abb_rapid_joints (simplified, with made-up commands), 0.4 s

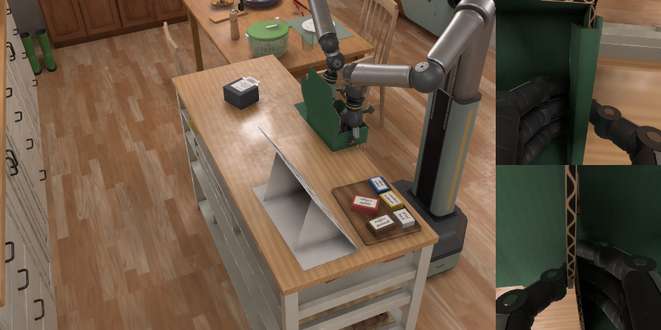R joints 81 26 -126 106 -43 -37 71, 477 -110 28, 35 6 -94, -3 100 5, 0, tips 0 -10 144, 23 5 146, 0 6 146, -23 6 147. L joints 64 29 -94 96 -72 -28 63, 456 114 32, 7 -1 -100, 1 100 0, 8, tips 0 12 140, 23 -15 144, 0 -14 144, -23 -14 144. Torso joints 924. Base. Camera 1318 1542 1259, -23 -74 -63, -93 35 -7
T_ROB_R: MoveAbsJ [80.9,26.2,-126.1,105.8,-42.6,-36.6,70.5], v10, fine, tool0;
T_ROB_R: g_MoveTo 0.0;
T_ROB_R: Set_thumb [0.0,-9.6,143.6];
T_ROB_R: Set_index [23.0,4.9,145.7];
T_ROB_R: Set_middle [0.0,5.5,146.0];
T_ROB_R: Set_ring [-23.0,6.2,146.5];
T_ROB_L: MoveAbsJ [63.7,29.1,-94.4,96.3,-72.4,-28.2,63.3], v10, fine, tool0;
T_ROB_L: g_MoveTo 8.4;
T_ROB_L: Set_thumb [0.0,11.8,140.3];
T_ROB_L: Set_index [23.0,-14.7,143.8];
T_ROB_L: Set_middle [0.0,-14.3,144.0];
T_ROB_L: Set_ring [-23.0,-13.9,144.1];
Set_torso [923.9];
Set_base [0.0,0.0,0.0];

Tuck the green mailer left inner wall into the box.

T_ROB_R: MoveAbsJ [80.6,26.0,-126.4,105.1,-42.4,-36.3,70.1], v10, fine, tool0;
T_ROB_R: g_MoveTo 0.1;
T_ROB_R: Set_thumb [0.0,4.6,137.4];
T_ROB_R: Set_index [23.0,-3.0,142.4];
T_ROB_R: Set_middle [0.0,-2.2,142.8];
T_ROB_R: Set_ring [-23.0,-3.1,142.8];
T_ROB_L: MoveAbsJ [63.1,30.5,-93.9,96.7,-70.4,-27.5,61.6], v20, fine, tool0;
T_ROB_L: g_MoveTo 0.2;
T_ROB_L: Set_thumb [0.0,-7.3,131.2];
T_ROB_L: Set_index [23.0,-5.3,140.9];
T_ROB_L: Set_middle [0.0,-6.6,141.9];
T_ROB_L: Set_ring [-23.0,-4.9,141.2];
Set_torso [922.6];
Set_base [0.1,0.0,0.0];
